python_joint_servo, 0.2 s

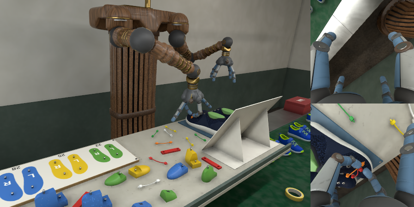R joints 22 93 -114 122 79 -59 -72, 472 50 74, -3 14 -99, -99 11 4, 13, tips 0 -17 163, 145 0 158, 0 16 163, -146 0 158. L joints -56 -66 102 135 80 -115 96, 267 605 220, 0 0 -100, 0 -100 0, 195, tips 0 110 179, 110 0 179, 0 -110 179, -110 0 179. Torso joints 496. Base. Camera 1336 -947 557, -74 60 -31, 62 79 4
right.servo_j([0.382, 1.618, -1.997, 2.122, 1.374, -1.038, -1.260])
right.gripper.move(0.013)
right.move_thumb(0.000, -0.017, 0.163)
right.move_index(0.145, 0.000, 0.158)
right.move_middle(0.000, 0.016, 0.163)
right.move_ring(-0.146, 0.000, 0.158)
left.servo_j([-0.978, -1.146, 1.774, 2.359, 1.393, -2.006, 1.683])
left.gripper.move(0.195)
left.move_thumb(0.000, 0.110, 0.179)
left.move_index(0.110, 0.000, 0.179)
left.move_middle(0.000, -0.110, 0.179)
left.move_ring(-0.110, 0.000, 0.179)
torso.move(0.496)
base.move(0.000, 0.000, 0.000)

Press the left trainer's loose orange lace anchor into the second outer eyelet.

right.servo_j([0.375, 1.620, -2.007, 2.117, 1.368, -1.028, -1.255])
right.gripper.move(0.014)
right.move_thumb(0.000, -0.017, 0.162)
right.move_index(0.146, 0.000, 0.158)
right.move_middle(0.000, 0.017, 0.162)
left.servo_j([-0.979, -1.147, 1.776, 2.359, 1.395, -2.007, 1.684])
torso.move(0.495)
